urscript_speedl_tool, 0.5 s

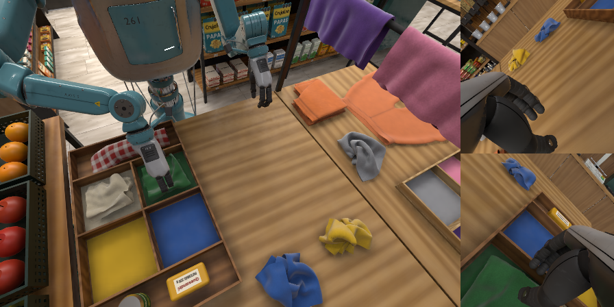R -165 552 261, 0 100 0, 42 0 -91, 31, tips 15 24 125, 21 69 126, 5 70 126. L 117 508 547, 2 100 -4, -42 5 91, 36, tips 15 -21 124, 21 -72 125, 4 -72 125. Base. Camera 1379, 3 85 53, 100 -4 0

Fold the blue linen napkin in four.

speedl(in_tool([-0.022, -0.048, -0.071, 0.06, 0.00, 0.00]), a=5) # right
rq_move(174) # right
set_thumb([0.000, 0.000, 0.000]) # right
set_index([0.000, 0.000, 0.000]) # right
set_middle([0.000, 0.000, 0.000]) # right
speedl(in_tool([0.000, 0.000, 0.000, 0.00, 0.00, 0.00]), a=5) # left
rq_move(160) # left
set_thumb([0.000, 0.000, 0.000]) # left
set_index([0.000, 0.000, 0.000]) # left
set_middle([0.000, 0.000, 0.000]) # left
set_base([0.000, 0.000, 0.000])
